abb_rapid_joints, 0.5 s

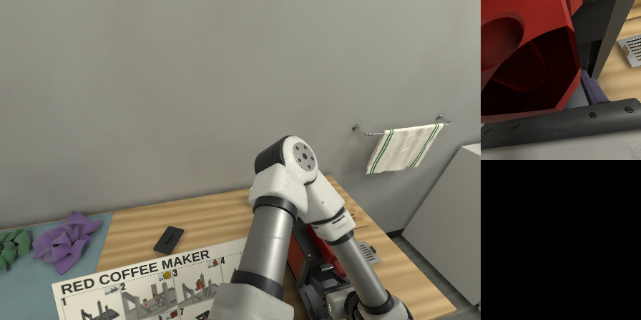R joints 25 110 129 132 121 97 19, 494 -319 69, 79 1 -62, 1 -100 0, 60. Torso joints 670. Base. Camera 256 -20 679, 80 -19 -57, -23 -97 0
MoveAbsJ [25.3,109.6,128.5,131.6,120.7,97.2,19.1], vmax, fine, tool0;
g_MoveTo 60.2;
Set_torso [669.6];
Set_base [0.0,0.0,0.0];

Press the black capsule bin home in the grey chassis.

MoveAbsJ [26.7,108.9,128.0,132.1,119.7,98.7,17.7], vmax, fine, tool0;
Set_base [0.0,-0.1,0.0];
